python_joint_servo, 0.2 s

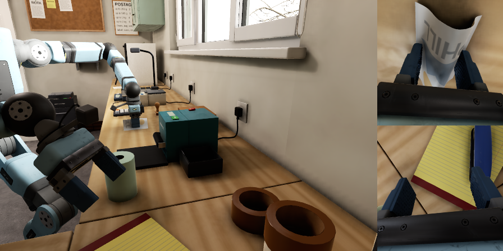R joints 76 16 -78 63 -130 53 37, 856 -73 927, 66 21 -72, 30 -96 0, 85. L joints 5 92 -34 119 77 -64 76, 382 539 801, 0 0 -100, -71 71 0, 51. Torso joints 233. Camera 1165 -309 1153, -46 83 -31, 88 48 -1
right.servo_j([1.323, 0.278, -1.363, 1.101, -2.274, 0.923, 0.639])
right.gripper.move(0.085)
left.servo_j([0.086, 1.610, -0.591, 2.074, 1.343, -1.112, 1.329])
left.gripper.move(0.051)
torso.move(0.233)

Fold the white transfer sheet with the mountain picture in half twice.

right.servo_j([1.323, 0.278, -1.364, 1.100, -2.274, 0.924, 0.639])
left.servo_j([0.088, 1.615, -0.589, 2.076, 1.350, -1.113, 1.327])
left.gripper.move(0.052)
